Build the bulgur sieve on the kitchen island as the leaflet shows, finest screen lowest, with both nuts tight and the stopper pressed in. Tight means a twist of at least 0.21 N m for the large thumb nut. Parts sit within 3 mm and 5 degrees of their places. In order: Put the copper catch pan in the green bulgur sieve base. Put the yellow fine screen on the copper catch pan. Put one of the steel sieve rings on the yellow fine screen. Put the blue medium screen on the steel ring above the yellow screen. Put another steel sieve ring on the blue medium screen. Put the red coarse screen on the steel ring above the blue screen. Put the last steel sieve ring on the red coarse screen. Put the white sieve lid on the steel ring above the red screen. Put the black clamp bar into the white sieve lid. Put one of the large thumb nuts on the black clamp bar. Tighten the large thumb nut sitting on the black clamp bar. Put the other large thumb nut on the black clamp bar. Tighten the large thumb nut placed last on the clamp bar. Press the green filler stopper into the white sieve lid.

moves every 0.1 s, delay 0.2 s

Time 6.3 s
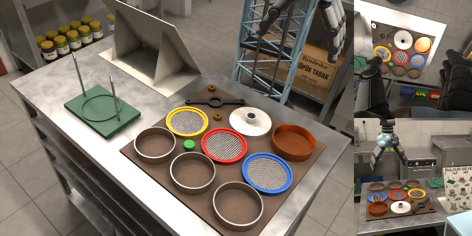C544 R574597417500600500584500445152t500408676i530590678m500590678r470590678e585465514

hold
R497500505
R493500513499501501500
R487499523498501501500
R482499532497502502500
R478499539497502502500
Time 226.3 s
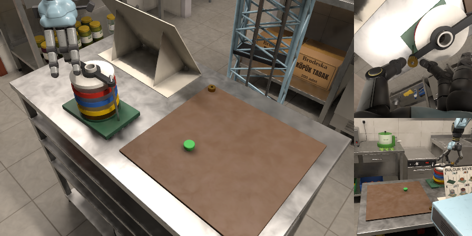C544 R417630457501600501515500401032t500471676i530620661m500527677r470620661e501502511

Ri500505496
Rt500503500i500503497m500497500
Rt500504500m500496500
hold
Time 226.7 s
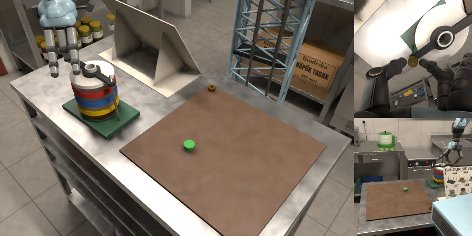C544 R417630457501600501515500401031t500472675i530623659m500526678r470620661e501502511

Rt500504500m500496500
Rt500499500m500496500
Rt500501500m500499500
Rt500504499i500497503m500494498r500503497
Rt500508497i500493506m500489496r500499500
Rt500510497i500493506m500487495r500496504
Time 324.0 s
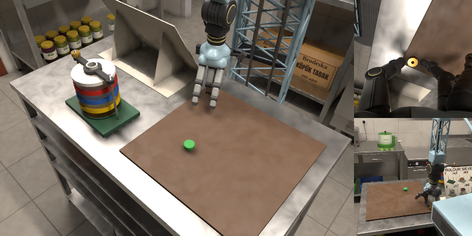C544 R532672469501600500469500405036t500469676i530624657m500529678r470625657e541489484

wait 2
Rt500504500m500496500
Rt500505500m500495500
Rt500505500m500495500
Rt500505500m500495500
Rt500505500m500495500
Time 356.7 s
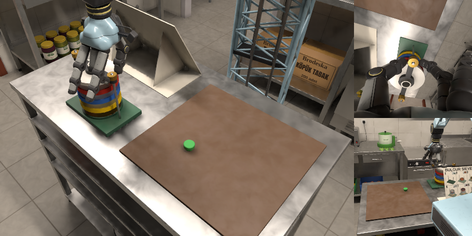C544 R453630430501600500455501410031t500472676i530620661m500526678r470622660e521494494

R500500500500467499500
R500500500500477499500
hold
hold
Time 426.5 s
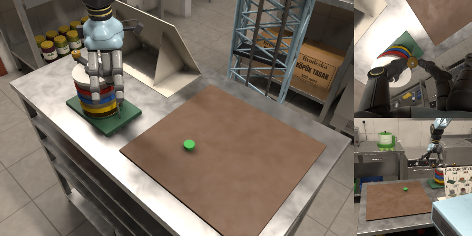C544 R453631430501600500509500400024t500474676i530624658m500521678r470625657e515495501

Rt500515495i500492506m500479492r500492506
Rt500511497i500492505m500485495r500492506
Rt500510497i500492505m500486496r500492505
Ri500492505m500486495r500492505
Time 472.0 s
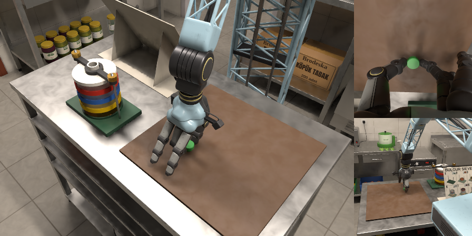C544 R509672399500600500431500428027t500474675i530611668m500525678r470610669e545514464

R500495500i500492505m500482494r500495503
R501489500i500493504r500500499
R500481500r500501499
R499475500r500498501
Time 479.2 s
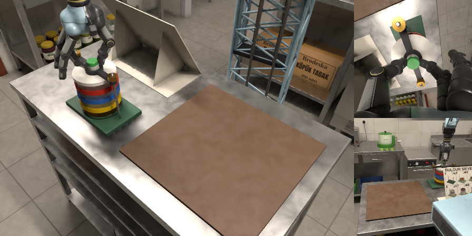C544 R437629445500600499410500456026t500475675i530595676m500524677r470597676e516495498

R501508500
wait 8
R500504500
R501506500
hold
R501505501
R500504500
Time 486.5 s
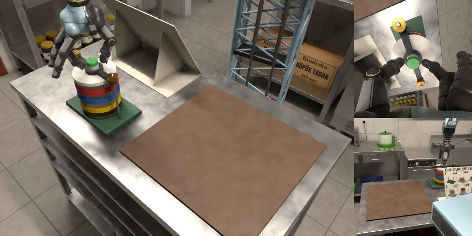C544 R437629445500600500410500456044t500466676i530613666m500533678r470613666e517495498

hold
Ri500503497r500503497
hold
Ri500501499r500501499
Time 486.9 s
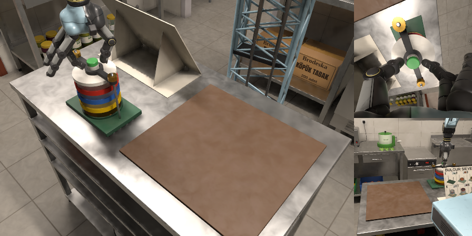C544 R437629445500600500410500456044t500465676i530623658m500533678r470623658e516495498

Rt500499500
R500495500t500495500m500504500
R500488501t500492500m500507500
R500479501t500489500m500510500
R500474501t500488500m500511500
R501468499t500488500m500512500
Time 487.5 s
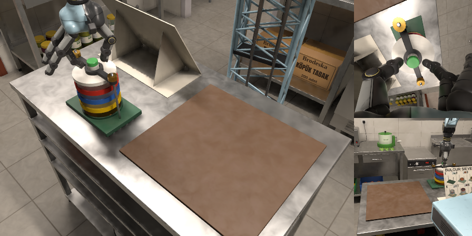C544 R437627445500600500410500456051t500462676i530625657m500536678r470625657e517494499

R502463499t500488500m500512500
R507462497t500488500m500512500
R513464494t500487500m500512500
R523472487t500487500m500512500
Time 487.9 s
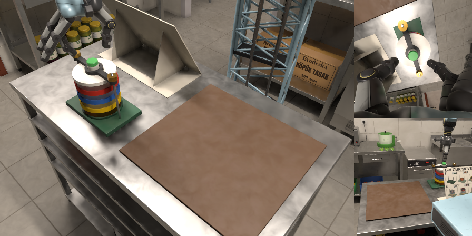C544 R437615445500600499410500456077t500449676i530625657m500550678r470625657e520488501

R532479481t500487500m500512500
R539485478t500487500m500511500
R542487476t500486500m500511500
R544488476t500488500m500511500
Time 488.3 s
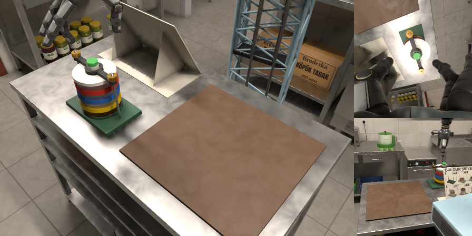C544 R445603441500600499410500456106t500435676i530625657m500564678r470625657e528481502

R545490476t500488500m500512500
R544491476t500489500m500512500
R543492476t500488500m500511500
R541491476t500494501m500508500
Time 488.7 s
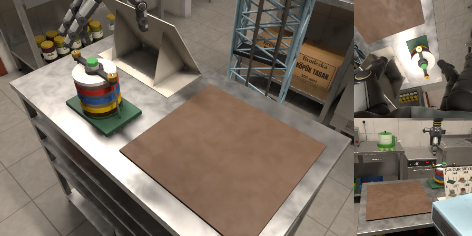C544 R462598431500600499410500456135t500420676i530625657m500578679r470625657e538476500

R539490478t500497501
R534491481t500497500m500501500
R529493483
R523494486t500498499
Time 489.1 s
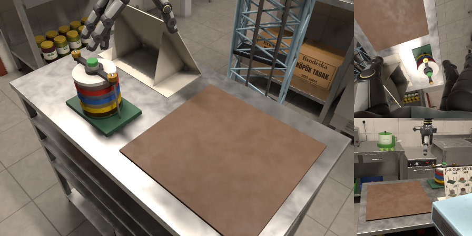C544 R479595422500600499410500456152t500410677i530625657m500591678r470625657e547472498

R520496488
R514497492
R510498495
hold
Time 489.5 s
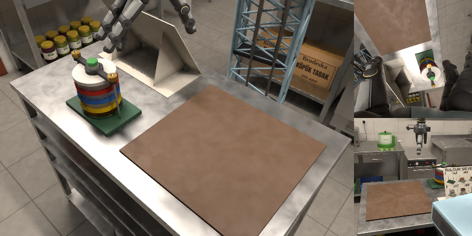C544 R489592416500600500410500456152t500408676i530625657m500590678r470625657e553471497

R502499499
hold
hold
hold
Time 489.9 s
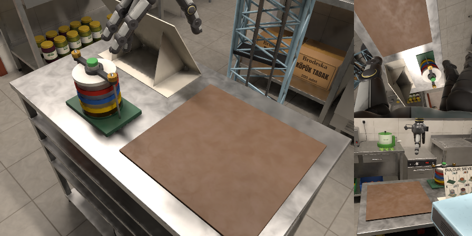C544 R492592414500600500410500456152t500407676i530625657m500590678r470625657e554471497

hold
hold
hold
hold
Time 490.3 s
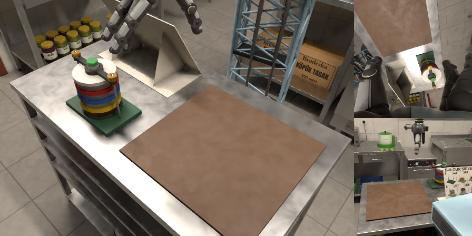C544 R492592414500600500410500456152t500407676i530625657m500590678r470625657e554471497

hold
hold
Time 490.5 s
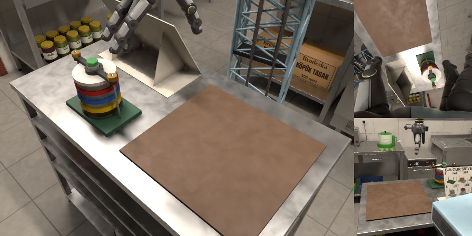C544 R492592414500600500410500456152t500407676i530625657m500590678r470625657e554471497

hold
hold
hold
hold
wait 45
done
